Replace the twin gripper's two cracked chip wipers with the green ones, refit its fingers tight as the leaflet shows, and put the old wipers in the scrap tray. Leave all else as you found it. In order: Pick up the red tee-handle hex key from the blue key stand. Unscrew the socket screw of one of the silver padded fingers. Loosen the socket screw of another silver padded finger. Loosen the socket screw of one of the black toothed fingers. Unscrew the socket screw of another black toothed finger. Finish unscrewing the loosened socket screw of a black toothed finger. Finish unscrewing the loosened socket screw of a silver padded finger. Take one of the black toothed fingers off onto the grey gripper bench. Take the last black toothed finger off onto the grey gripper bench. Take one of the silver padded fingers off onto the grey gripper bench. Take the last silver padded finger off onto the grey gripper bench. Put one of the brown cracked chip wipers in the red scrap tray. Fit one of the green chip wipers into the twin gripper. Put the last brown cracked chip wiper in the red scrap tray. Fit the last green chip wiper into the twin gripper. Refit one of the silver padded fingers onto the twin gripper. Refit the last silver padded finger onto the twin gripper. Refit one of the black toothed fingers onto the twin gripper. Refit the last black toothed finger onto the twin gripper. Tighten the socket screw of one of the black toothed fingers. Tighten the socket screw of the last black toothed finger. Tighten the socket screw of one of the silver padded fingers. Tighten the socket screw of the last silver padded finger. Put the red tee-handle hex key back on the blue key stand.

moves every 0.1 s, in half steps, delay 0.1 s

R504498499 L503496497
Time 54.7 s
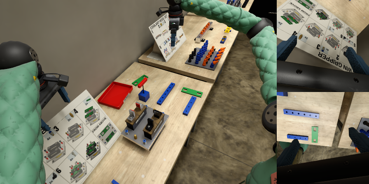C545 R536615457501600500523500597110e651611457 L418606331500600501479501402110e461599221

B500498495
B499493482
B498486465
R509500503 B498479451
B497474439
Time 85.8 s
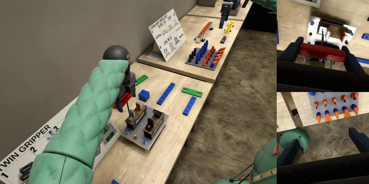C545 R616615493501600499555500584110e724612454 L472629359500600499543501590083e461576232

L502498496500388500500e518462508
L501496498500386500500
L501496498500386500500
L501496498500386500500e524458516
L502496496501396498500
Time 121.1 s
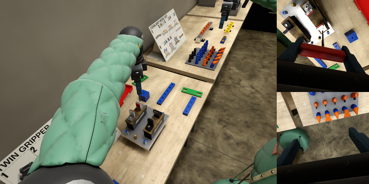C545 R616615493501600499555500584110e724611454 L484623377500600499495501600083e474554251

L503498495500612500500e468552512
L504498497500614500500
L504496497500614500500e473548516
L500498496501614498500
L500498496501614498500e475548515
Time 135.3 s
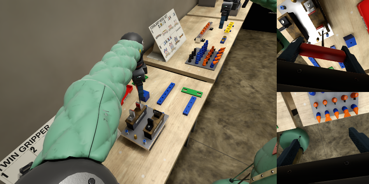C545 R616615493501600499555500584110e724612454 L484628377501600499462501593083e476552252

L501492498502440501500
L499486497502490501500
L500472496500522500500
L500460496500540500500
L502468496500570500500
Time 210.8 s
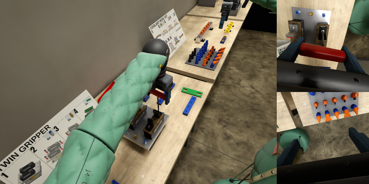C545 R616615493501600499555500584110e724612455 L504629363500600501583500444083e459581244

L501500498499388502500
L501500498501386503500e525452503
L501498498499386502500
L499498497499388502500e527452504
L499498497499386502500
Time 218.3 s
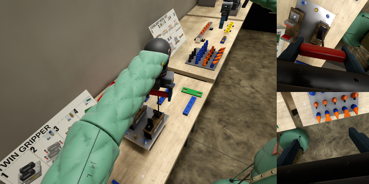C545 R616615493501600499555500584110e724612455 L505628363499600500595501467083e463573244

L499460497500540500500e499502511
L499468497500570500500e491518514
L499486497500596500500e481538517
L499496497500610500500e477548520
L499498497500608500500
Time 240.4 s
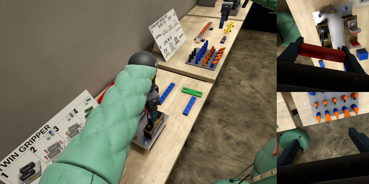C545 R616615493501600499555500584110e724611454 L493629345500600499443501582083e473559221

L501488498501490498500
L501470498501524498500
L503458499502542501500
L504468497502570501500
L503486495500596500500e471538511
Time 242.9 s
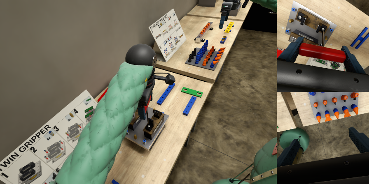C545 R616615493501600499555500584110e724611454 L493623345500600501459501409083e454598228

L501498498499614502500
L501496498499606502500e490532522
L502498496500566500500
L502498496500526500500
hold
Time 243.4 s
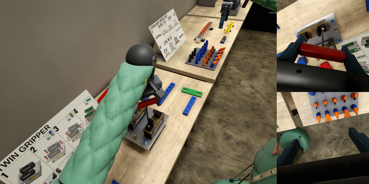C545 R616615493501600499555500584110e724611454 L493623345501600501406501467083e451606232

hold
L500510496500510500500e502492496
L500522496500520500500e504484491
L500522496500524500500e502494496
L500516496500522500500e496512503
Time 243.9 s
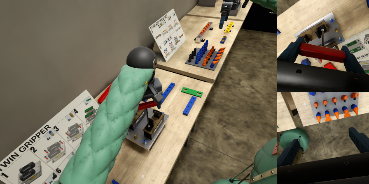C545 R616615493501600499555500584110e724611454 L493626345500600500403500477083e452604230

L502510496502514501500e496516505
L502506496e497510505
L502504496500502500500e499502506
L502506496e498504508
hold
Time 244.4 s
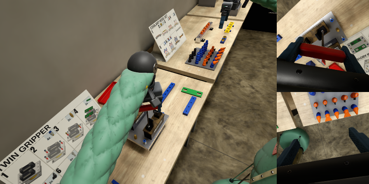C545 R616615493501600499555500584110e724611454 L493629345500600501401501485083e452605229

hold
hold
L501500498500454500500
L501500498500408500500e504478500
L501498498500386500500
L502498496500384500500e508470497
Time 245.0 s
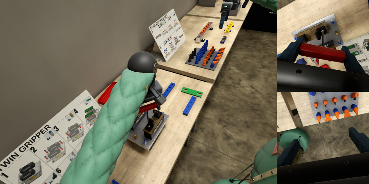C545 R616615493501600499555500584110e724611454 L493629345500600501410500456083e452603229

L501498498500386500500
L502500496502386501500e509468495
L502500496503386499500
L502500496503386499500e511468496
L504500497501386498500
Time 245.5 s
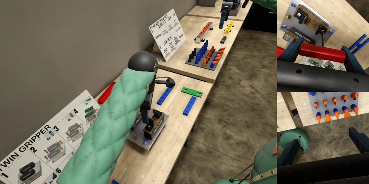C545 R616615493501600499555500584110e724611454 L493629345499600501493501400083e455594226

L504498497500386500500e511468501
L504498497500386500500e513466501
L502498496501386498500
L502498496501388498500e513468500
L502498496501386498500
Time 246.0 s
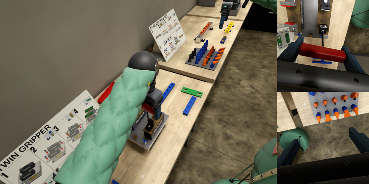C545 R616615493501600499555500584110e724611454 L493629345498600500582501443083e459585224

L502498496500386500500e516462503
L501498498500384500500
L501498498500386500500e517460506
L501498498500386500500
L502498496500386500500e520460505
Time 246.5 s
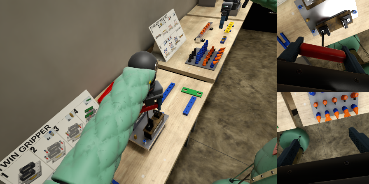C545 R616615493501600499555500584110e724611454 L493629345499600499591501542083e463575222

L502500496501388498500
L502500496501386498500e522460506
L501500498500386500500
L501500498500384500500e526454510
L499500497500386500500
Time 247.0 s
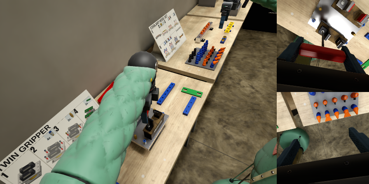C545 R616615493501600499555500584110e724611454 L493629345500600500510500599083e470564221

L499500497501388498500e531454510
L499498497501398498500
L502496496500438500500
L502490496499488502500
L501474498500522500500
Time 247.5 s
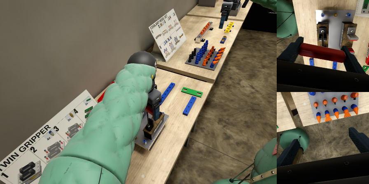C545 R616615493501600499555500584110e724611454 L493629345501600500430501571083e477553221

L499460497500542500500
L499468497500570500500
L502484496500598500500e469538510
L502498496500610500500e465546512
L502498496500612500500
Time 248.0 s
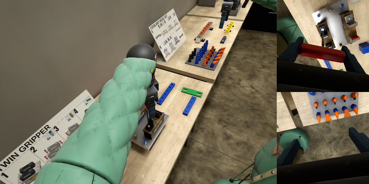C545 R616615493501600499555500584110e724611454 L493623345500600499472501596083e474558220

L502498496500612500500e468548512
L502496496500614500500
L502498496500614500500e473544516
L502498496500616500500
L499498497500612500500e474542517
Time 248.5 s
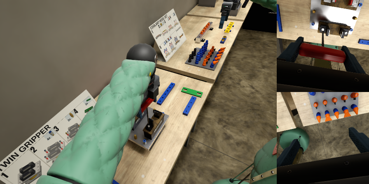C545 R616615493501600499555500584110e724611454 L493623345499600499569501572083e466570221

L501498498500612500500
L501498498500614500500e478542518
L502498496500614500500
L502496496500614500500e481540517
L502498496500612500500
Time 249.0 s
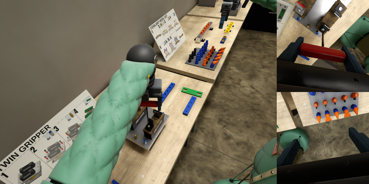C545 R616615493501600499555500584110e724611454 L493623345499600500597501478083e461581223

L502498496500614500500e483536518
L500498496500614500500
L502496496500614500500e484538519
L502500496498614499500
L501498498500612500500e485536522
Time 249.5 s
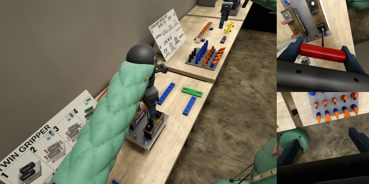C545 R616615493501600499555500584110e724611454 L493623345499600501530501405083e456590225

L499498497500614500500
L500496496500612500500e488534521
L502498496500614500500
L501498498500612500500e489536524
L501500498499606502500
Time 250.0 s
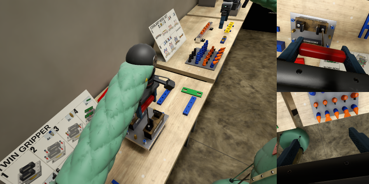C545 R616615493501600499555500584110e724611454 L493622345501600501434501425083e453599229

L499498497500570500500
hold
L501498498500504500500
hold
L502498496e500496504
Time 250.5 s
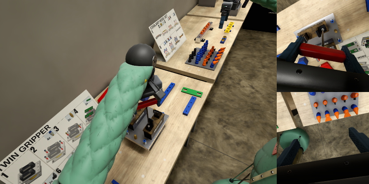C545 R616615493501600499555500584110e724611454 L493623345501600500406501467083e452604231

L502508496502510501500e504488497
L502520496502520501500e504484491
L502522496500524500500e501496498
L499514497500522500500e497508505
L498510499500514500500e496512509
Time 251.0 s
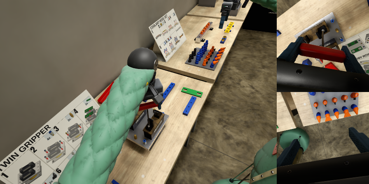C545 R616615493501600499555500584110e724611454 L493626345500600501402501478083e453602229

L499506497
L501502498
L501502498
L501502498
hold
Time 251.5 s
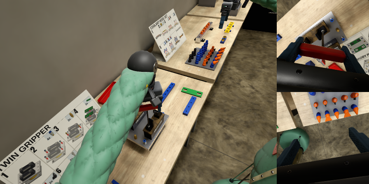C545 R616615493501600499555500584110e724612454 L493628345500600500401500484083e452603229

hold
L502498496502454501500
L502498496503408499500e507478499
L502498496503386499500
L502498496501388498500e509470495
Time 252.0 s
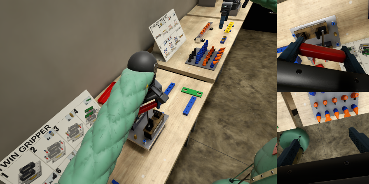C545 R616615493501600499555500584110e724611454 L493628345500600501417501445083e453601228

L501498498500388500500
L501498498501386498500e510468498
L501498498503386499500
L502498496503388499500e511470496
L502498496502388501500
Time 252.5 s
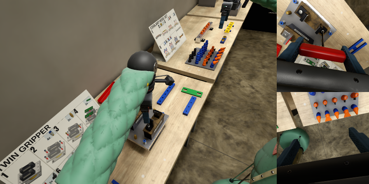C545 R616615493501600499555500584110e724612454 L493628345499600501504501400083e456592225

L501498498502386501500e512468499
L501498498503384499500
L501498498503384499500e515464501
L500498500502388501500
L502498501502388501500e515462505
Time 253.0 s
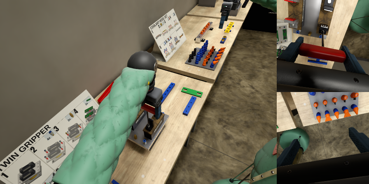C545 R616615493501600499555500584110e724611454 L493628345499600500588501453083e460583223

L502498501502386501500
L501498498503386499500e518464500
L501498498503388499500
L501498498503386499500e522462501
L501498498502386501500
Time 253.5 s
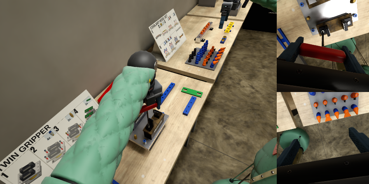C545 R616615493501600499555500584110e724611454 L492628345499600499586501552083e465572222

L501498498502388501500
L501498498502388501500e523458507
L502498496503388499500
L502498496503388499500e528454506
L501498498503386499500
